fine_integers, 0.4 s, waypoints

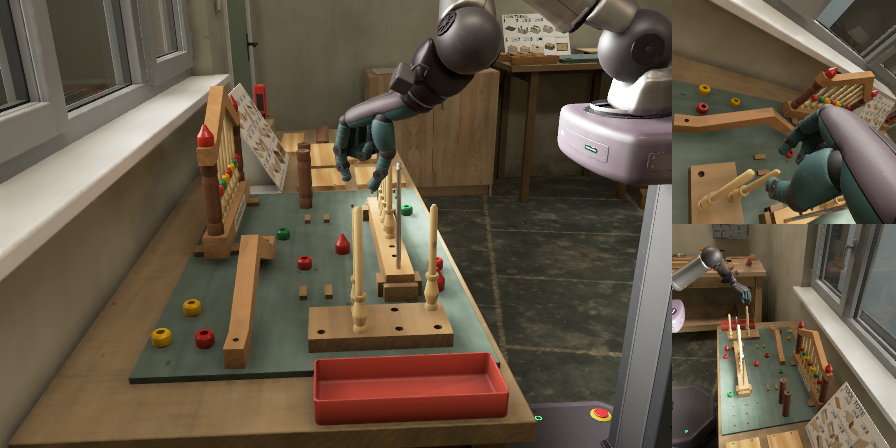R 529 182 277, 13 -11 -98, 80 -58 17, 16, tips 15 25 124, 15 69 126, 6 44 74, -10 40 66, -21 39 59. Base. Camera 583 987 510, -2 -94 -35, -100 3 -3
52891,18198,27679,26576,13497,1062,1646,1462,2491,12440,1543,6913,12572,615,4360,7404,-982,4017,6602,-2107,3890,5942,0,0,0

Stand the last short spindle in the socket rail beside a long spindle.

53202,19734,26996,25959,14775,1332,1646,1481,2537,12443,1445,6973,12567,573,4382,7324,-988,4014,6612,-2101,3911,5859,1,-1,0
